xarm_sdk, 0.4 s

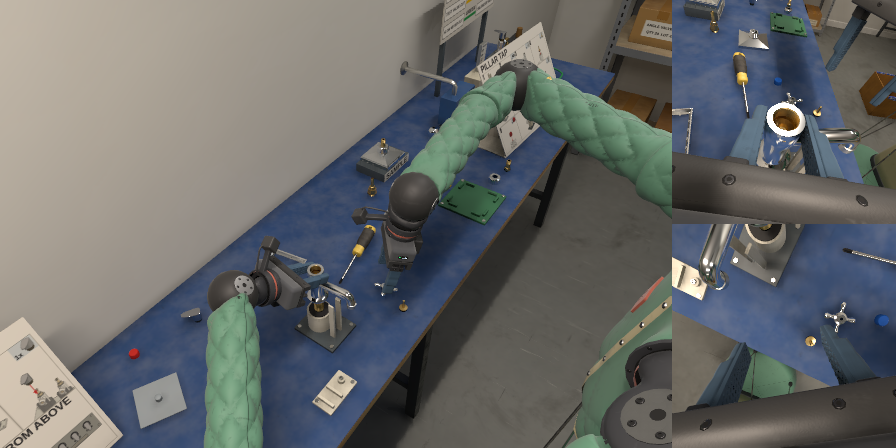R 588 42 168, 16 13 -98, 63 -78 0, 70. L 702 133 178, -16 -88 -44, -99 17 0, 34. Base. Camera 232 652 965, 45 -57 -68, -80 -60 -3
right.set_servo_cartesian([588.3, 42.4, 168.4, -179.9, -11.8, 39.0])
right.set_gripper_position(541)
left.set_servo_cartesian([702.1, 133.2, 178.3, 179.6, -63.9, -99.5])
left.set_gripper_position(263)
base.move(0.0, 0.0, 0.0)

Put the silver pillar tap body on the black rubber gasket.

right.set_servo_cartesian([588.2, 42.4, 168.4, -179.9, -11.8, 39.0])
left.set_servo_cartesian([702.5, 133.7, 173.8, 179.3, -64.0, -99.2])
left.set_gripper_position(0)
